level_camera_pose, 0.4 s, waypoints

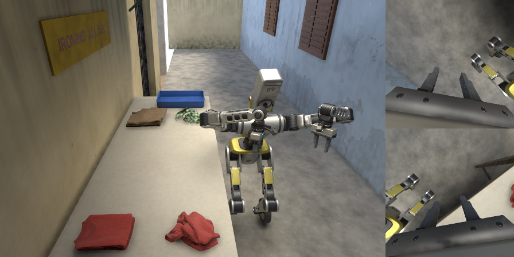R 319 711 1135, 0 100 -9, -44 -8 -89, 50. L 666 711 1176, 1 100 -9, -55 8 83, 50. Base. Camera 923, 0 45 89, 100 1 0
R580678534500600491456492411050 L667678544501600491445508583050 B500500500

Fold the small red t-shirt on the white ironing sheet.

B617500502
